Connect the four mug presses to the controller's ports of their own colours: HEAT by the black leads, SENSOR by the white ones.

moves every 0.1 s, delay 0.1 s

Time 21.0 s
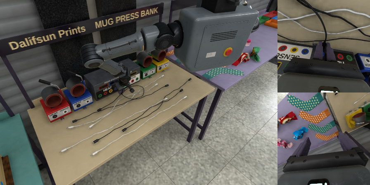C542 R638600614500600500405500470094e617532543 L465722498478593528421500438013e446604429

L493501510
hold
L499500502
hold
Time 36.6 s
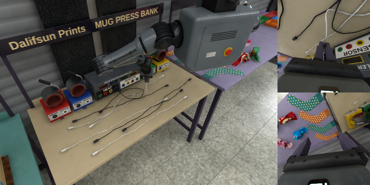C542 R638600614500600500405500470094e617532543 L517710519507594534402500518010e453628446

L481501486500484501500
L481502485500484500500
L481503485500483500500
L481504485500484500500
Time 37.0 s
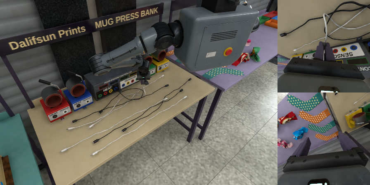C542 R638600614500600500405500470094e617532543 L508710512497594535400500493010e451622439

L482505485500484500500
L482506484500484500500
L482506485500484500500
L481508487500483500500
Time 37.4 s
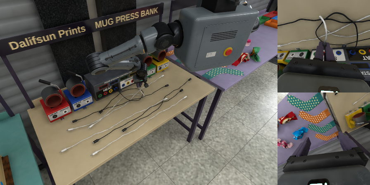C542 R638600614500600500405500470094e617532543 L500712505489594533405500468010e449618434

L481510489500483500500
L478512492500484501500
L475513497500486501500
L476514511500491500500e500504507
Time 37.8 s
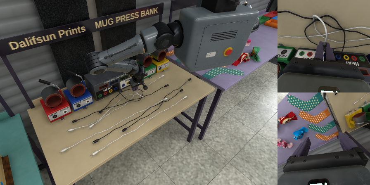C542 R638600614500600500405500470094e617532543 L491717500480594529416500445010e449616432

L479514523
L481509526
L484505522
L487502516
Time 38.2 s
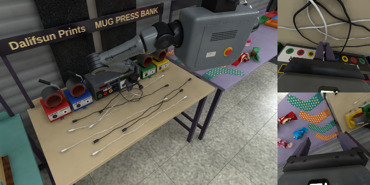C542 R638600615500600500405500470094e616532543 L481722508478594527421500439010e450619436

L492501510
L497500505
hold
hold
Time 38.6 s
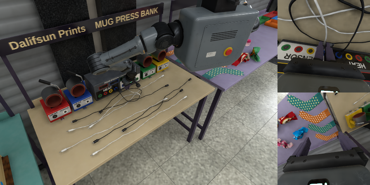C542 R638600614500600500405500470094e616532543 L477723513478594527421500439010e450620438

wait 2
L497499502
L495499504
L495500505
L497500505
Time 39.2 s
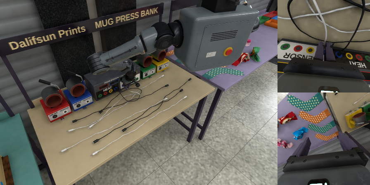C542 R638600614500600500405500470094e616532543 L476723514478594527421500439010e450620438

L497500504
L496499503
L496499503
L497500504
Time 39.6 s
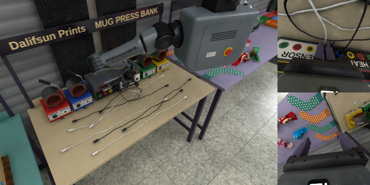C542 R638600614500600500405500470094e616532543 L474723515478594527421500439010e450621439

L496500505
L495500505500499500500
L495499505
L495498505
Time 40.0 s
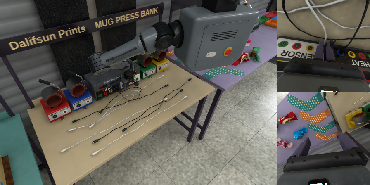C542 R639600614500600500405500470094e616532543 L474723517479594527421500439010e450621439

hold
hold
hold
hold
hold
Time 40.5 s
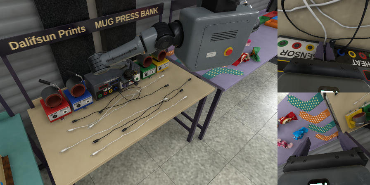C542 R639600614500600500405500470094e616532543 L473723517479594526421500439010e450621440

L494498506
L493498508
L492498509
L492497509
L492497509
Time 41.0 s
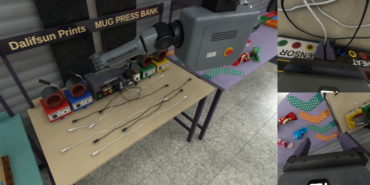C542 R639601614500600500405500470094e616532543 L473723518480594526421500439010e450622440

L492497509
L491497509
L491496510
hold
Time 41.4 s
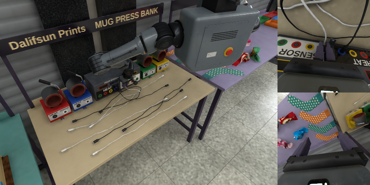C542 R639601614500600500405500470094e616532543 L472723518480595525421500439010e450622441

hold
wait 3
L493497507
L495498505
L496498502
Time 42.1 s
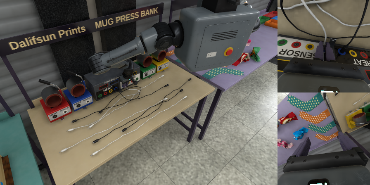C542 R639601614500600500405500470094e616532543 L472723518480595525421500439010e450622441

L498499500
L500500499
L501500498
L501501497
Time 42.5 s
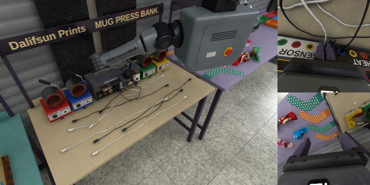C542 R638600614500600500405500470094e616532543 L472723518479594527421500438010e450621440

hold
hold
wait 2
L500500498499500500514
L499500499
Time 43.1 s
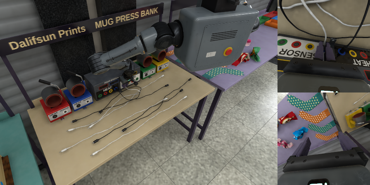C542 R638600615500600500405500470094e616532543 L473723518478594528421500438010e450621439

hold
hold
hold
L500500500
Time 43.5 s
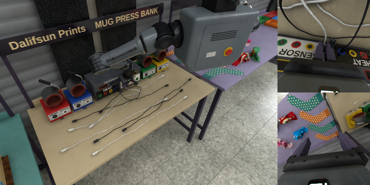C542 R638600614500600500405500470094e616532543 L472723518478594527421500438020e450622440

hold
hold
hold
L502494498
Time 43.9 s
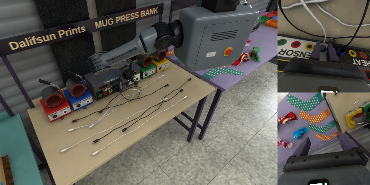C542 R638600614500600500405500470094e616532543 L472723518478594527421500438024e450622440

L505488495500501500500
L511481494500504500500
L518477494500507500500
L526478498500512500500
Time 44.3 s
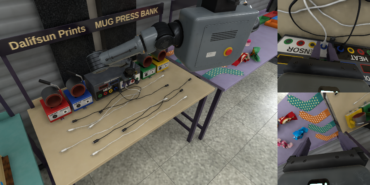C542 R638600614500600500405500470094e616532543 L476716516480594528419500442024e449619438

L532483501500516500500
L533488504500517500500
L531493506500518500500
L529497507500518500500
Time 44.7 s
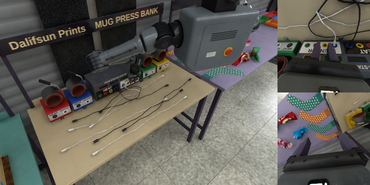C542 R638600614500600500405500470094e616532543 L490709517487594532407500463024e449618439

L530499507500518500500e503509510
L530500507500518500500
L529500509500518499500
L528501507500517499500
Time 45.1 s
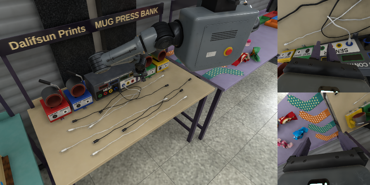C542 R638600614500600500405500470094e616532543 L503709520496594535400500490024e450623443

L528500507500517500500
L529500506500518500500
L529500506500518500500
L529501505500517500500
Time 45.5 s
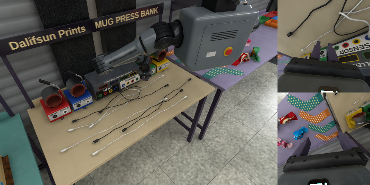C542 R638600614500600500405500470094e616532543 L516709523506594534402500518024e453629448

L529502505500518500500
L529503505500518499500
L528502506500518500500
L529502505500518500500
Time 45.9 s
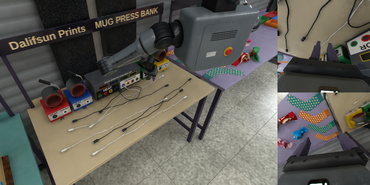C542 R638600614500600500405500470094e616532543 L529710525516594532410500544024e457635455

L530503505500517500500e511511523
L529506504500517500500
L530508504500518500500
L531512504500518500500
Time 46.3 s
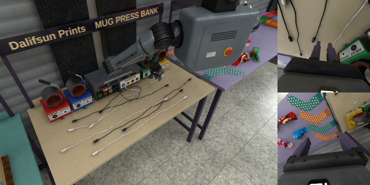C542 R638600614500600500405500470094e616532543 L542712528523594526425500567024e463640465

L532516506500517500500
L528520506500514500500
L522521506500511499500
L514517503500507499500
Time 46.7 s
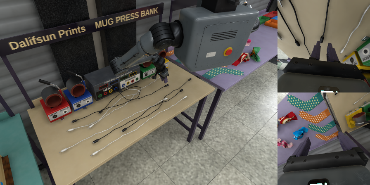C542 R638600614500600500405500470094e616532543 L556720530529594520444500583024e471646473

L508512502500503500500
hold
hold
L499500500500500500500
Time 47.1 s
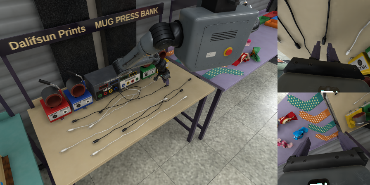C542 R638600614500600500405500470094e616532543 L559724531530594518448500585024e475649475

hold
hold
L500502500
L501505500
L501508500
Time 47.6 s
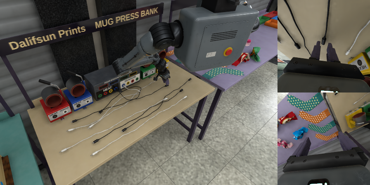C542 R638600614500600500405500470094e616532543 L559724531530594518448500585024e475649475

L501510501
L502511501500499500500
L502511500
L501508499
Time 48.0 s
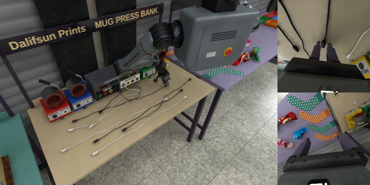C542 R638600614500600500405500470094e616532543 L559729531530594518447500585024e476650475

L500505499
hold
hold
L500500500500500501476
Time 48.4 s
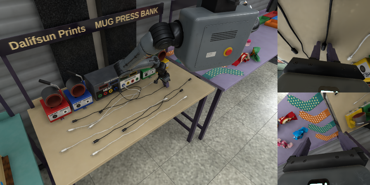C542 R638600614500600500405500470094e616532543 L560731531530594518447500585024e477651474

hold
hold
hold
hold
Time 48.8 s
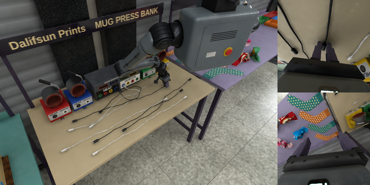C542 R638600614500600500405500470094e616532543 L560731531529594518447500585014e477651474

hold
hold
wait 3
L499495499500499500500
L498488499
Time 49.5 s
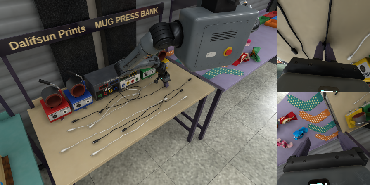C542 R638600614500600500405500470094e616532543 L560731531529594518447500585013e477651474

L495481498500498500500
L491475497500496500500
L486471495500493500500
L481470494500491500500e482486494
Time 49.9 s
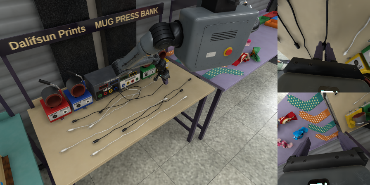C542 R638600614500600500405500470094e616532543 L557722530528594520443500582013e474649473

L477473493500489500500
L473477492500487500500
L470482488500485500500
L467486487500484500500
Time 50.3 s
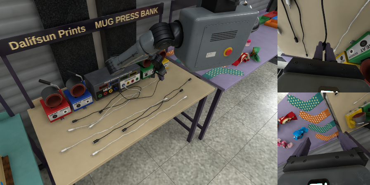C542 R638600614500600500405500470094e617532543 L546710526524594526428499570013e466643468

L465491488500484500500
L464494490500484500500
L466496489500484500500
L468497488500484500500
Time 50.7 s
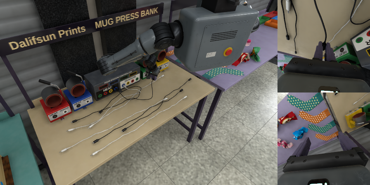C542 R638600614500600500405500470094e617532543 L530706521517594531413499550013e457634456

L468498486500484500500
L467498485500484500500
L467498483500484500500
L468498483500484500500
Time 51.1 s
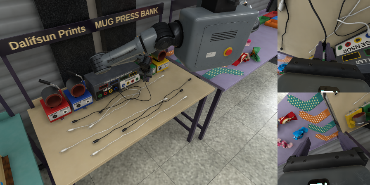C542 R638600614500600500405500470094e617532543 L515705514509594534404500526013e451624444

L469499482500484500500
L469500481500484500500
L469500480500484500500
L469500479501484500500
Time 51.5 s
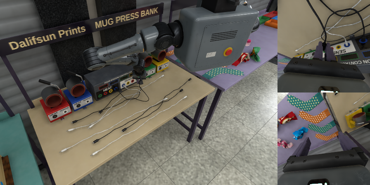C542 R638600614500600500405500470094e617532543 L501705506500594535400500502013e447611434

L469501478501484500500
L470502477500484500500
L470504476500484500500
L469505477500485500500
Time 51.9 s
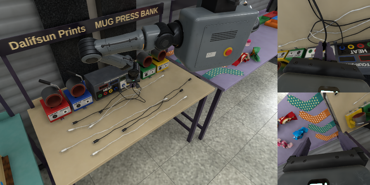C542 R638600614500600500405500470094e617532543 L487705496492594534403500477013e446596427

L469506477500485500500
L469507477500485500500
L469507477500486500500
L469507477500488500500
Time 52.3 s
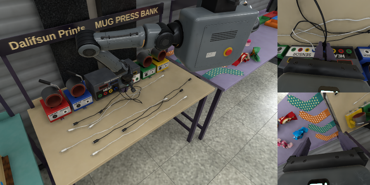C542 R638600614500600500405500470094e617532543 L473708486484594531411500455013e446586425

L469511480499490500500
L470515483499491500500
L471518489499493500500
L472521497500495500500
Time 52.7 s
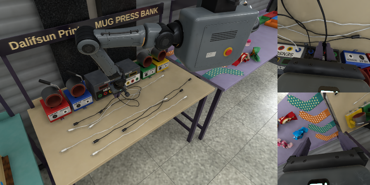C542 R638600614500600500405500470094e617532543 L459714477480594528419500442013e446583425

L475519510500497500500
L478516520
L481510524
L484505521
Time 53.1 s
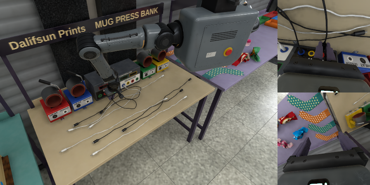C542 R638600614500600500405500470094e616532543 L449722482479594527421500439013e446590425

L488502515
L493501510
L497500505
hold
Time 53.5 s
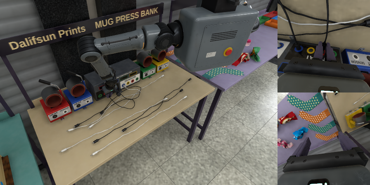C542 R638600614500600500405500470094e616532543 L444723489479594527421500439013e446594426

hold
hold
hold
L500500500
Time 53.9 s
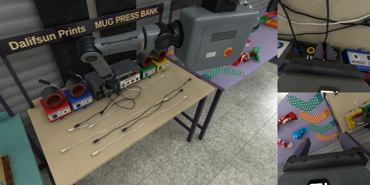C542 R638600614500600500405500470094e616532543 L444723489479594527421500439013e446594426

L498501501
L496502503500499500500
L495502505
L496501505
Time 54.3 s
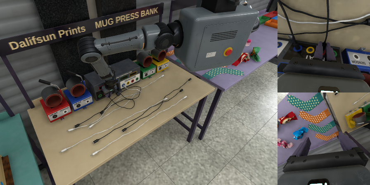C542 R638600614500600500405500470094e617532543 L443723489479594527421500438013e446595427

L496500504
L496500503
L497500503
L497500503
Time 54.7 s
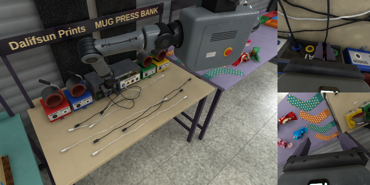C542 R638600614500600500405500470094e617532543 L441723491479594527421500438013e446596427

L496499504
L496498505500500500500
L496498505
hold
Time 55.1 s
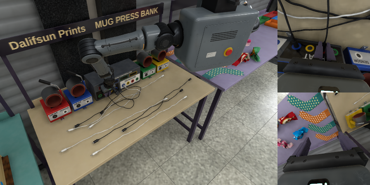C542 R639601614500600500405500470094e616532543 L441723492479594526421500438013e446597427

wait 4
L495498506
L494497507
L493497508
L491497510
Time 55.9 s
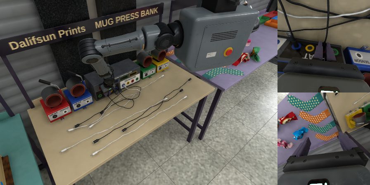C542 R639601614500600500405500470094e616532543 L441723492480595525421500439013e446597427

L491496510
L491496510
L491496509
L491496510
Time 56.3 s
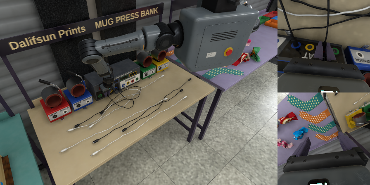C542 R639601614500600500405500470094e616532543 L440723493480595525421500439013e446597428

hold
hold
L490496511
hold
hold
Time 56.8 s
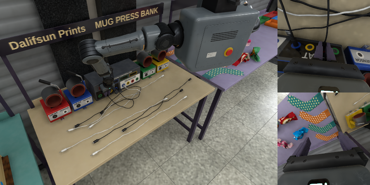C542 R639601614500600500405500470094e616532543 L440723493481595524421500439013e446598428

L493497508
L495498505
L497499502
L499500500
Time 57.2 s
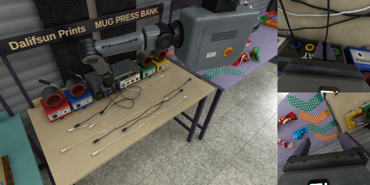C542 R639601614500600500405500470094e617532543 L440723493480595525421500439013e446597428

L500500499
L501501498
L501501497
hold
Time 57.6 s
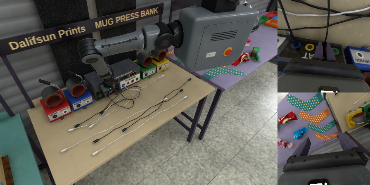C542 R638600615500600500405500470094e617532543 L440723493479594527421500438013e446597428

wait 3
L500500498499500500514
L499500499499500500513
L499500500
hold
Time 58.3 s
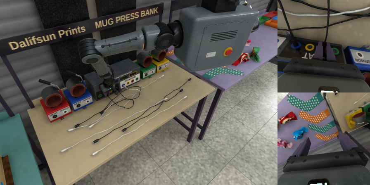C542 R638600614500600500405500470094e617532543 L440723493479594527421500438017e446597427

hold
hold
hold
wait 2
L502494498
